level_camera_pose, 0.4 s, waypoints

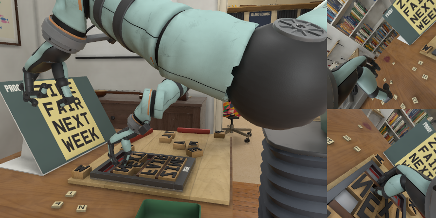R -124 277 675, 0 100 0, -97 0 24, 4, tips 14 29 104, 18 46 106, 4 46 105. L -197 72 421, 0 100 0, 96 0 -29, 27, tips 13 -12 90, 13 -67 92, 5 -37 62. Base. Camera 313, 0 17 99, 100 0 0
R469569419500600500403500524004t500500500i500500500m500500500 L451518355500600500596500471027t500500500i500500500m500500500 B500500500

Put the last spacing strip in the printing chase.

R469569419500600500403500524011t500497500i500504500m500503500 L451518355500600500596500471028m500499500
